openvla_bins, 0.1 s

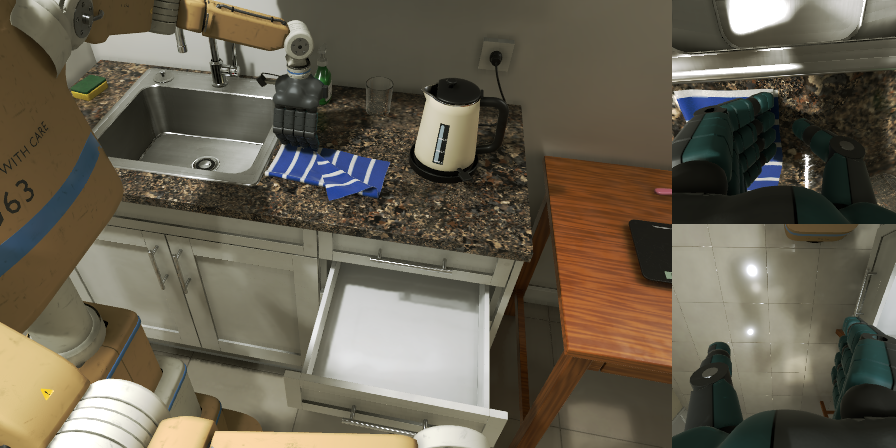R 101 414 650, 0 71 70, 20 -69 70, 156, tips 0 -96 181, 43 93 184, 14 93 184, -14 93 184, -43 93 184. L -92 -247 1436, 0 72 69, 25 -67 70, 25, tips 0 26 180, 43 -24 183, 14 -24 183, -14 -24 183, -43 -24 183. Camera 1784, 0 -71 -71

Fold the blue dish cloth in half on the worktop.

128 128 128 128 128 128 255 128 128 128 128 128 128 128 128 128 128 128 128 128 128 128 129 123 129 128 128 128 51 128 129 128 128 127 128 128 127 128 128 127 128 128 127 128
